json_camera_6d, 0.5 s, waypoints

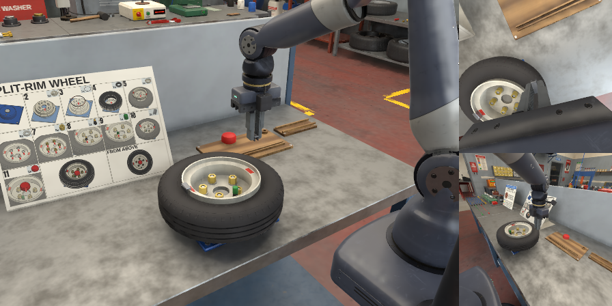R 61 -48 957, -2 88 48, 88 -21 42, 11. Base. Camera 573, 2 -88 -48
{"arm": {"position": [0.061, -0.048, 0.957], "rotation": [-0.471, -0.432, 0.769, 0.882, -0.215, 0.420], "gripper": 0.011}, "base": [0.000, 0.000, 0.000]}

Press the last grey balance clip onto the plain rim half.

{"arm": {"position": [0.060, -0.001, 0.903], "rotation": [-0.523, -0.418, 0.743, 0.852, -0.237, 0.466], "gripper": 0.000}, "base": [0.000, 0.000, 0.000]}
